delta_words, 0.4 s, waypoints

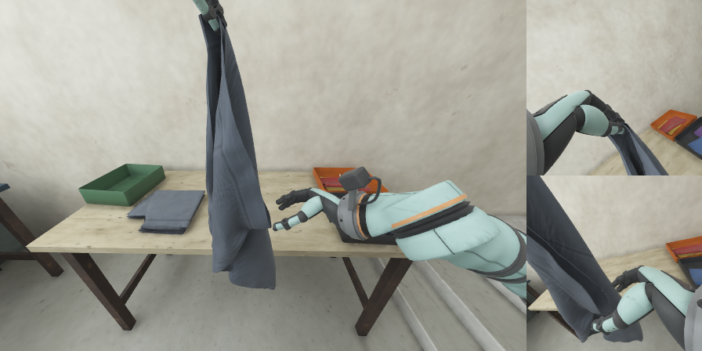R 33 217 254, -87 48 8, 16 12 98, 61, tips 13 2 105, 18 76 105, 3 76 105. L -67 -74 326, 47 80 38, -13 49 -86, 0, tips 12 -34 106, 18 -43 106, 3 -43 106. Base. Head 0 18. Camera 1351, 0 48 88, 100 0 0

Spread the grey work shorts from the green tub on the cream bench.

R right 0 close 1t500500500i500500500m500500500 L up 1t503476489i498517492m501508495 B500500500 E500500
